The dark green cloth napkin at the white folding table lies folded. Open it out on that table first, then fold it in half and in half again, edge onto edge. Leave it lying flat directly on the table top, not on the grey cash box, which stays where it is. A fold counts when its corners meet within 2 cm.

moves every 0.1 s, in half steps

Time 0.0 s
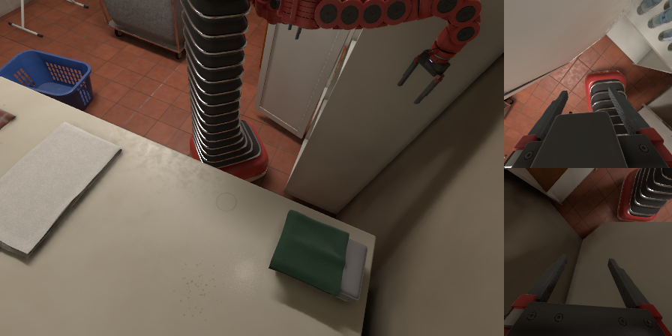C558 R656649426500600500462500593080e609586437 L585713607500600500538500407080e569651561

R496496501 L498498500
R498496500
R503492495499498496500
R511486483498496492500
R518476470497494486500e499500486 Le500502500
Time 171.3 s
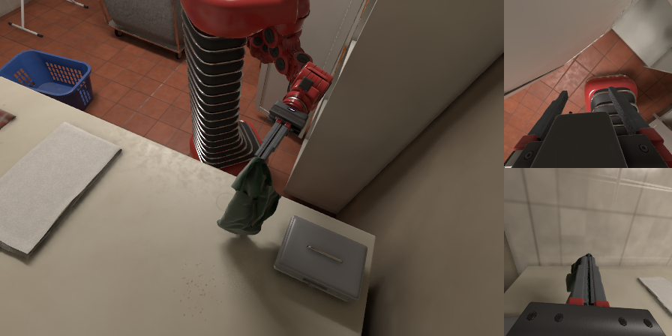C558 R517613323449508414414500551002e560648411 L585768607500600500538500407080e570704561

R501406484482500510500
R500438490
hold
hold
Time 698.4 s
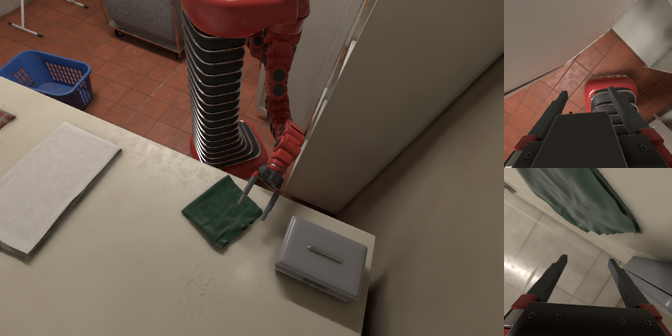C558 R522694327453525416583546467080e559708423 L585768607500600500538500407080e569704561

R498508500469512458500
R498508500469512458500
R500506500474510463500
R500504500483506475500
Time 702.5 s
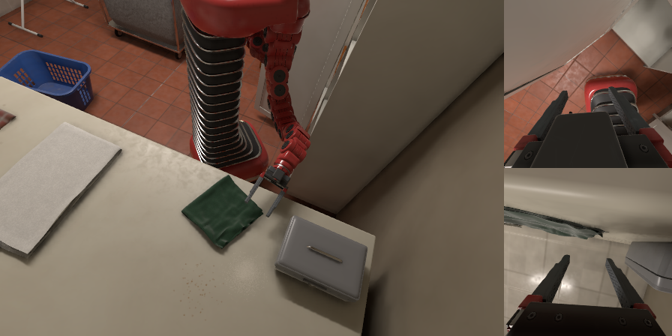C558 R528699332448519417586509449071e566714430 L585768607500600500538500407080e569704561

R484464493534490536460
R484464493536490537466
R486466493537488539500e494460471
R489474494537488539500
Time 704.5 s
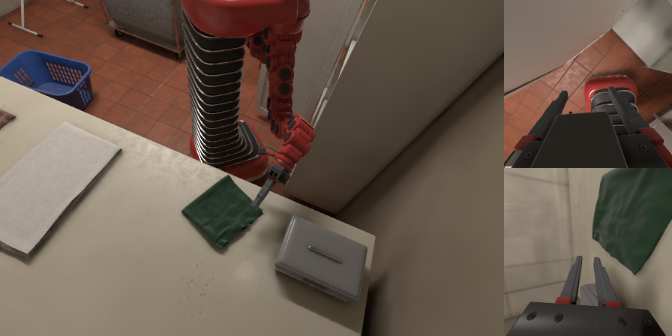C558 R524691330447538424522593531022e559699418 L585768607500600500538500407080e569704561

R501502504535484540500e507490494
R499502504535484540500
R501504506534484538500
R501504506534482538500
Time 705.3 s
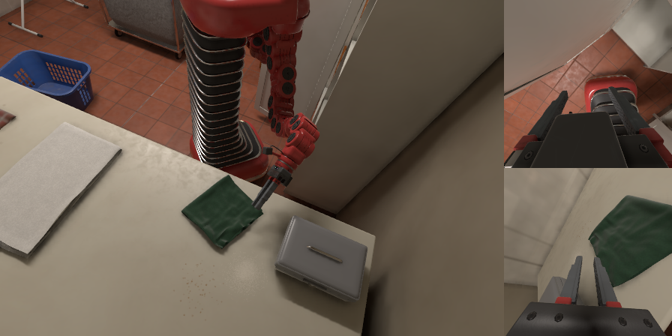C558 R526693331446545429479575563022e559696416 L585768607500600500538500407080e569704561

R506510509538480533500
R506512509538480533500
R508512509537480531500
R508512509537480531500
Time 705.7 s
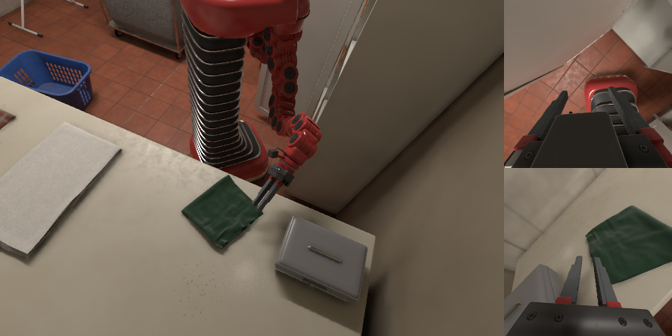C558 R527696332445549432460556573022e560694416 L585768607500600500538500407080e570704561

R508512509538480533500
R508514509540478533500
R506514509540480533500
R506514509540480533500
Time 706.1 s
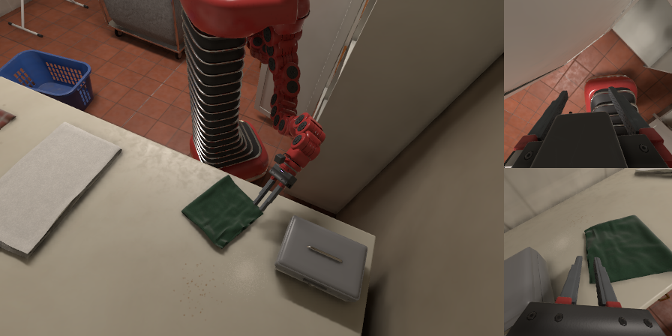C558 R529698333444553436444532576022e561692415 L585768607500600500538500407080e570704561

R506512509538480533500
R504512509538478533500
R504516509537480529500
R504530507531486520500
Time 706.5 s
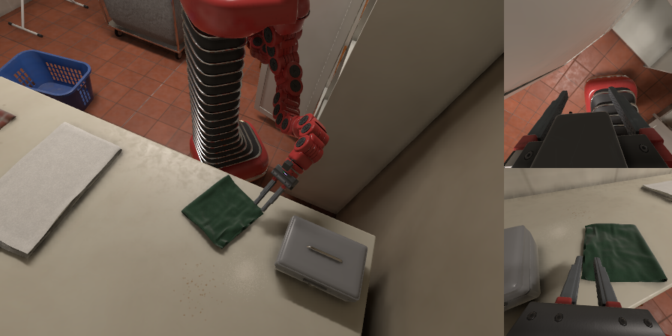C558 R529700334441555440433509574022e564690415 L585768607500600500538500407080e570704561

R506544507522492508500e512516498 Le500500500
R505538505e506518501 Le500498500
R501524504
hold
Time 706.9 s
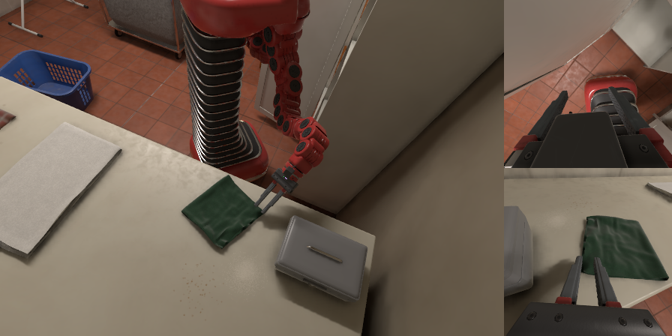C558 R531706335441558444431500572022e565692415 L585768607500600500538500407080e569704561

R498502502
hold
hold
R500510498500498498495
R502520498
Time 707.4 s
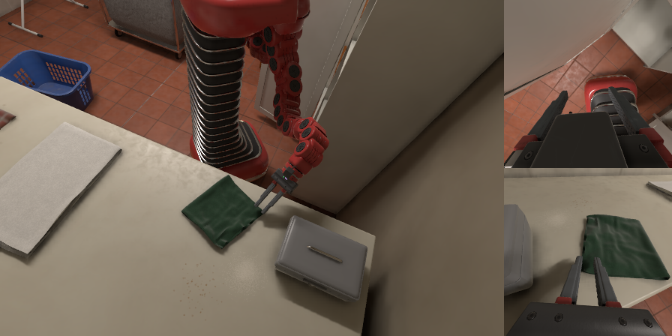C558 R531707335442559444430500572020e565692415 L585768607500600500538500407080e569704561

R502526498
R500524498
hold
hold
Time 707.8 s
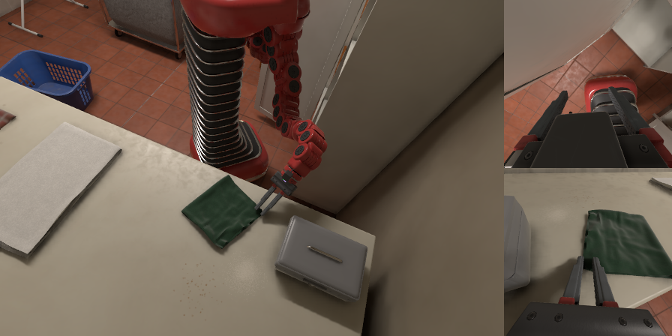C558 R531710334442559443430500571017e565695415 L585768607500600500538500407080e569704561

R498500500
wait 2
R498498500500500500496
hold
R498498500500500500496
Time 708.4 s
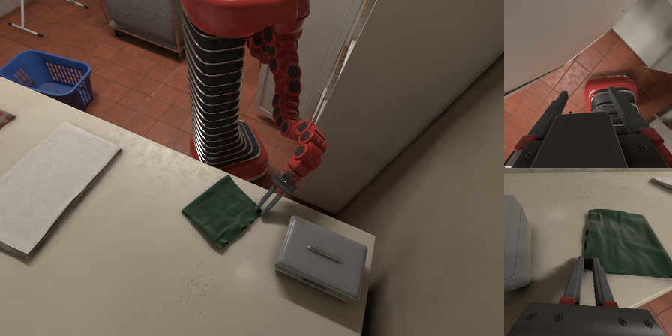C558 R531711334442559443430500571016e565695415 L585768607500600500538500407080e569704561

hold
R498498502500500500496
hold
hold
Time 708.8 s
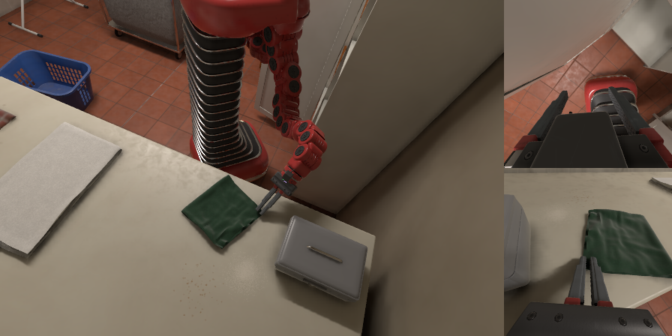C558 R531711335442559443430500571008e565695415 L585768607500600500538500407080e569704561

R496496501500500500497
hold
hold
hold
hold
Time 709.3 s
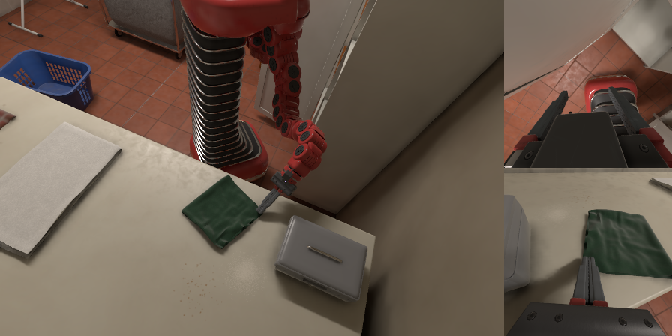C558 R531711334442559443430500571000e565695415 L585768607500600500538500407080e569704561

R495498497500502498500
R494498493
R494498493
R497498495500502500500
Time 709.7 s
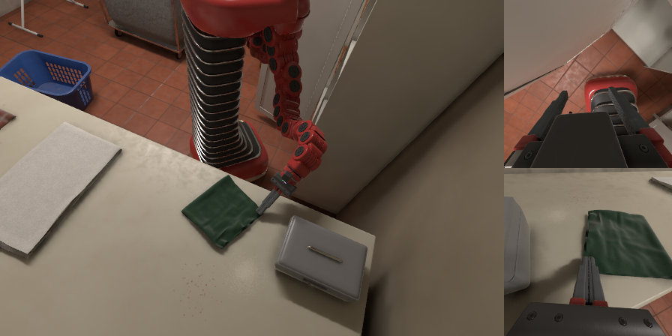C558 R531711334442559444431501572000e565694415 L585768607500600500538500407080e569704561

hold
hold
hold
R498488502
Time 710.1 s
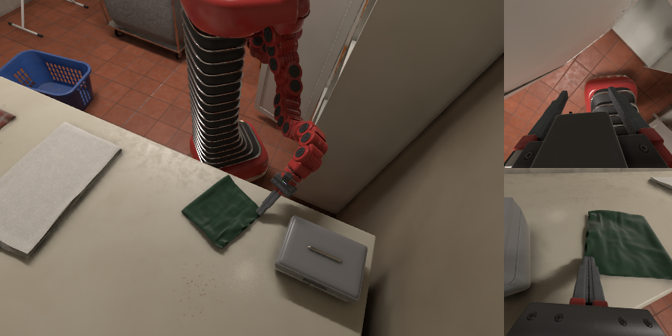C558 R531711333442559444431500572000e565694414 L585768607500600500538500407080e569704561

R501476504500498500500
R505470505
R508470507
hold
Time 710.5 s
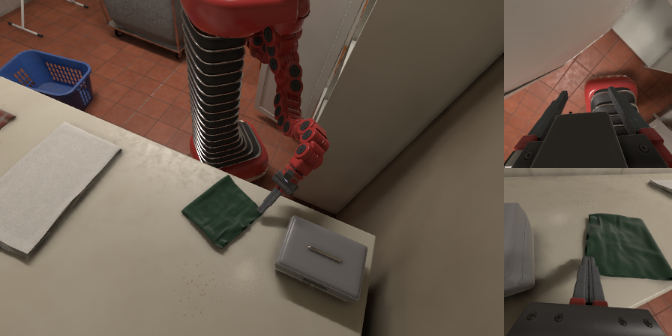C558 R532707334442559444430500572000e566692414 L585768607500600500538500407080e569704561

R503488504
hold
hold
hold
R498498500500500500540
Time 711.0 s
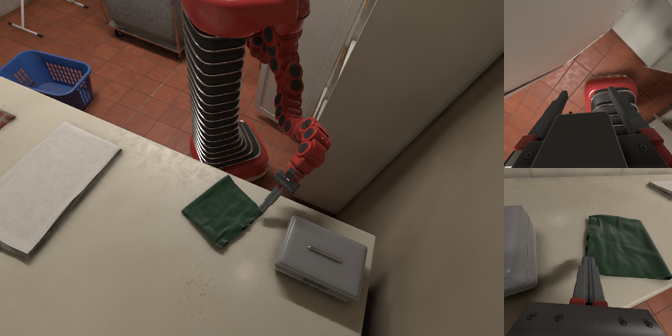C558 R532706334442559444430500572000e566691414 L585768607500600500538500407080e569704561

R498498500500500500540
R498498500500500500540
R498498502500500500540
hold
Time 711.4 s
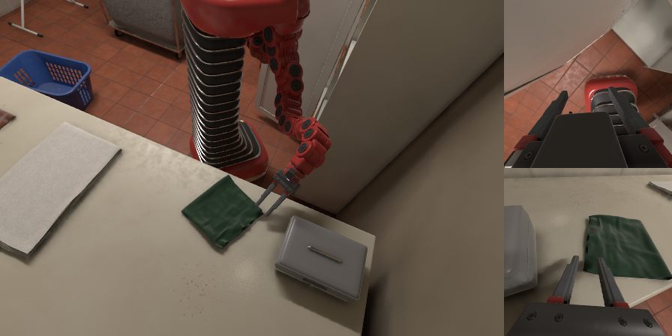C558 R532706334442559444430500572043e567691414 L585768607500600500538500407080e569704561

hold
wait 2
R502500502500500500496
R507502505
R507502505500500500496
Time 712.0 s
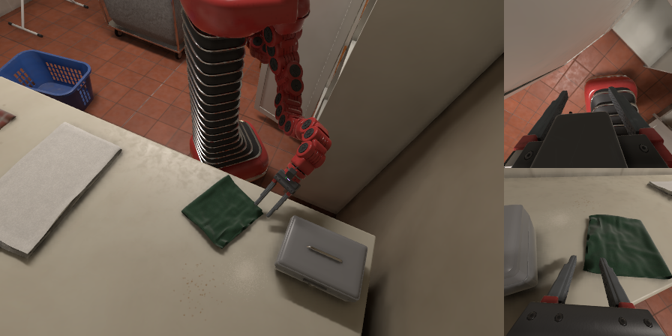C558 R533706334442559444430500572043e567691414 L585768607500600500538500407080e569704561

R505502503500500500496
R500500502
R498498500500500500496
R498498500500500500496
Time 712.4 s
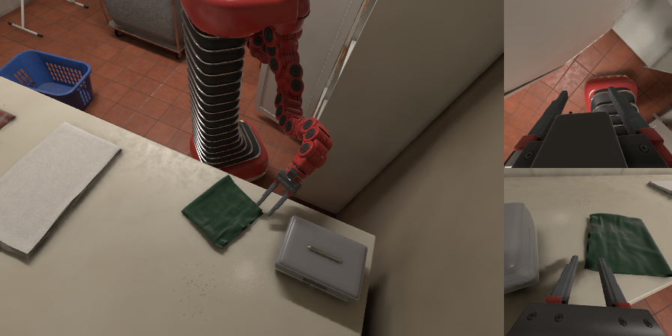C558 R534707334442559444430500572039e568692415 L585768607500600500538500407080e569704561

hold
R498498502500500498496
hold
R496498501500500500496
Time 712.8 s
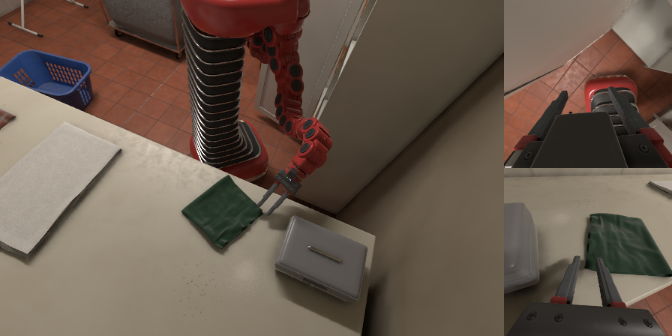C558 R534707335442559444430500572031e567692415 L585768607500600500538500407080e569704561

R496498501500500500500
R498498500500500500496
hold
R498498500500500500496
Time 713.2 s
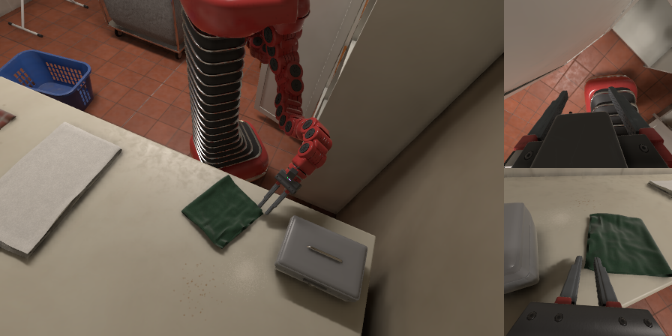C558 R534707334442559444430500572023e567692415 L585768607500600500538500407080e569704561

hold
R496498501500500500496
hold
R496498503500500500496
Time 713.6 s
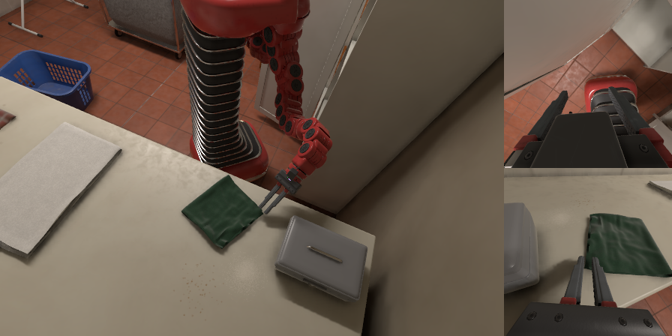C558 R534707334442559444430500572015e567692414 L585768607500600500538500407080e569704561

hold
R498498500500500500497
hold
R498498500500500500497
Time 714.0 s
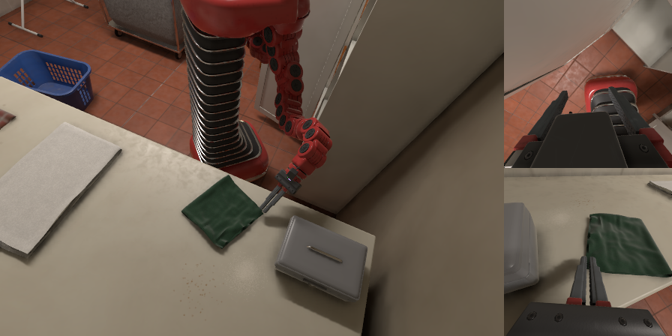C558 R534707334442559444430500572005e568692415 L585768607500600500538500407080e569704561

hold
hold
R498506500500500498500
R498514500
R498522498
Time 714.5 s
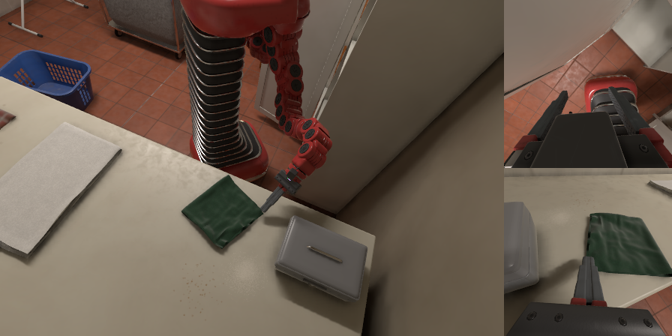C558 R534707334442559444430500572000e567692415 L585768607500600500538500407080e569704561

R497524496
hold
hold
R498502500
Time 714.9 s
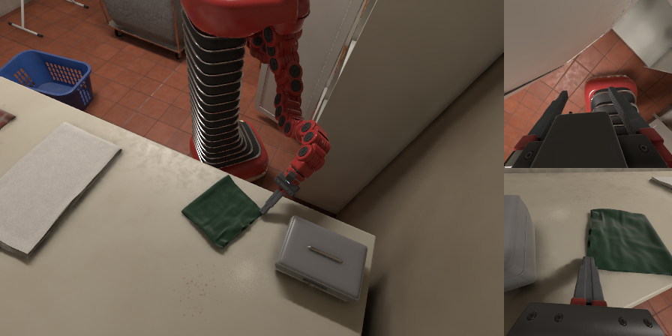C558 R534711334442559444431500572000e567694415 L585768607500600500538500407080e569704561

hold
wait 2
R496500501
R496502501
R496504501
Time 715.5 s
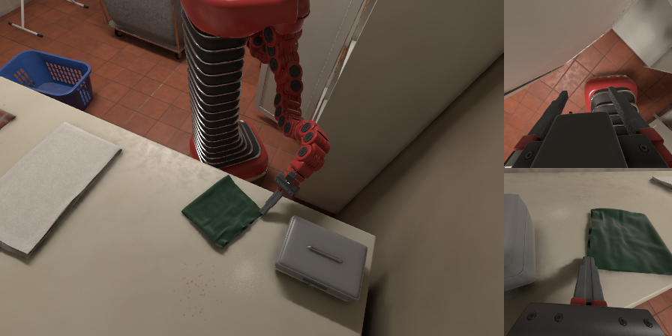C558 R533711334442559444430500572000e567694415 L585768607500600500538500407080e569704561

R498506500
R498506500
R498508500
R498508500
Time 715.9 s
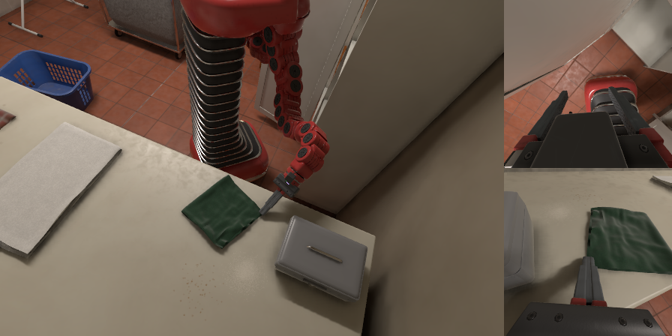C558 R533712334442559444430500572000e567695415 L585768607500600500538500407080e569704561

R498498500
hold
hold
hold
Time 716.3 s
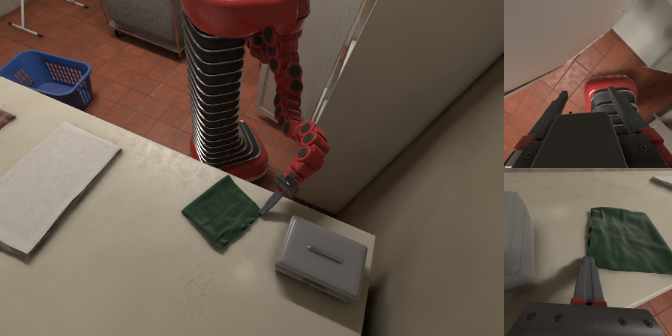C558 R533712334442559444430500572000e567695415 L585768607500600500538500407080e569704561

hold
hold
R498500500
hold
R498502500
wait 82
R498488500
R496474501
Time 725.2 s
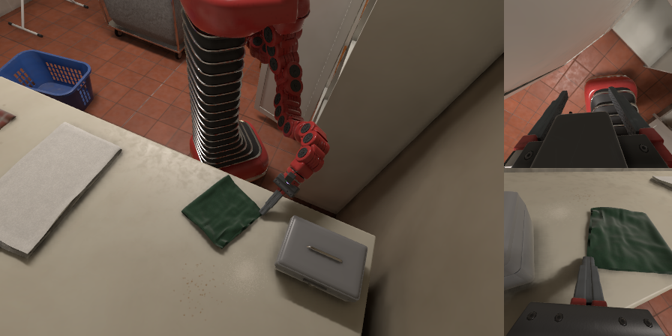C558 R534712334442559444430500572000e567695415 L585768607500600500538500407080e569704561

R492462500
R488460501
R488470502
hold
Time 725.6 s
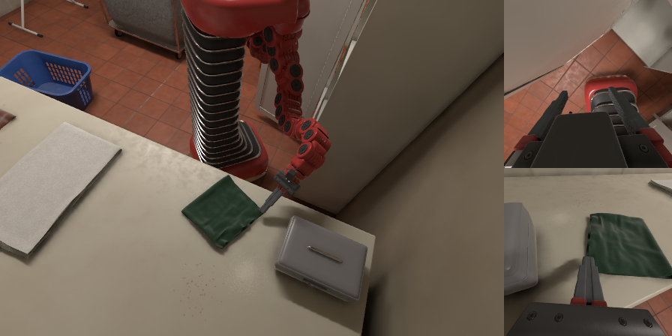C558 R533707334442559443430500572000e566692414 L585768607500600500538500407080e569704561

hold
hold
hold
R498498500500502500540
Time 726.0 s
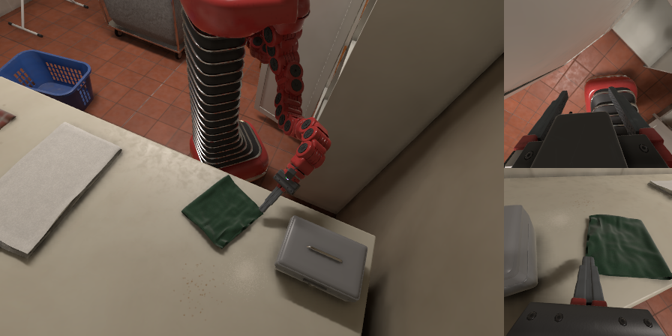C558 R532706334442559444430500572000e566691414 L585768607500600500538500407080e569704561

R498498500500502500540
R498498500500500500540
R496496501500500500534
hold
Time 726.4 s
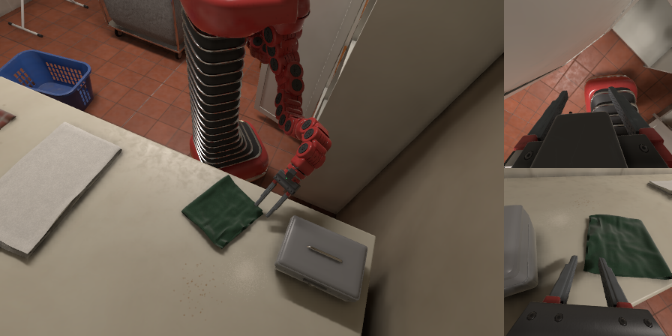C558 R532706334442559444431500572041e567691414 L585768607500600500538500407080e569704561

hold
R498498502
hold
hold
R485472495487500495534
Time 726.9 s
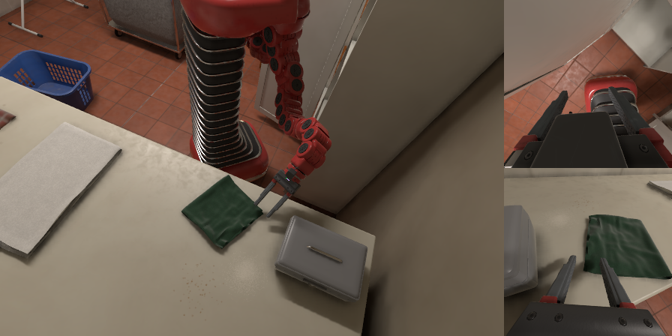C558 R532706334442559444431500572046e567691414 L585768607500600500538500407080e569704561

R474448491475502489500
R465438489466506483500
R469446488463510477500
R475462489462514473500
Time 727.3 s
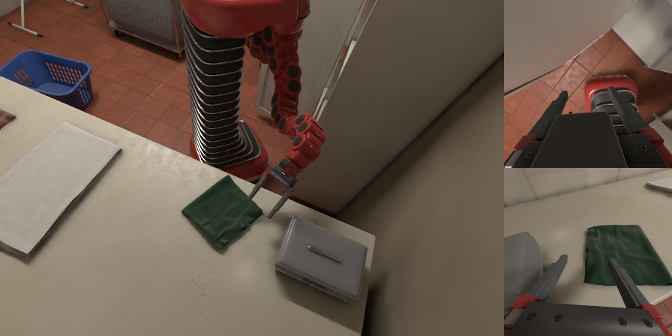C558 R528698332445554436434518573080e561690415 L585768607500600500538500407080e569704561

R481474490463518469500
R486480493464520467500
R488482492464520465500
R489484494464520467500
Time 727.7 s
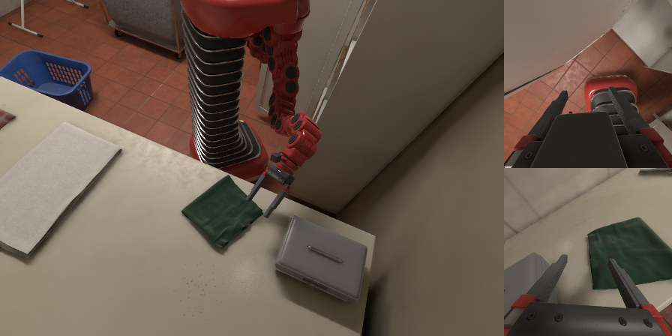C558 R526695331447551432447543573080e558691415 L585768607500600500538500407080e569704561

R486484493464520467500
R486486493464520467500
R488486492464520465500
R489488494466522464500e502512502
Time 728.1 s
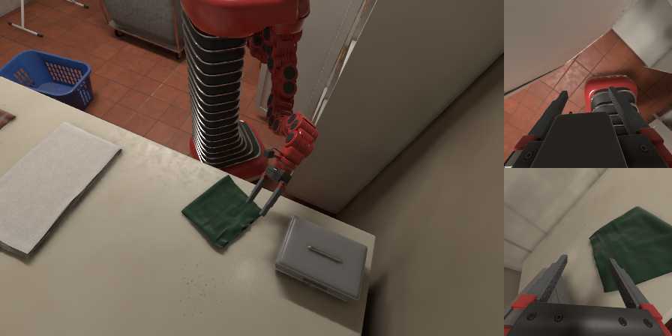C558 R525693330448547428464564568080e556693415 L585768607500600500538500407080e569704561

R489488496466522464500
R491490496466520466500
R491488498464520467500
R491490498464520467500
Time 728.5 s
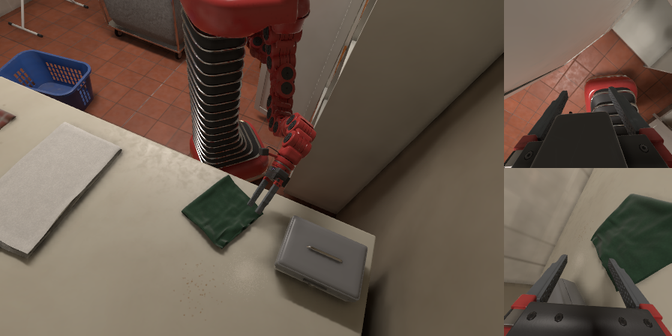C558 R524692329448543426484580558080e556695416 L585768607500600500538500407080e569704561

R494490499466520464500
R494494499468518464500
R496496499467518462500
R496496501469518461500
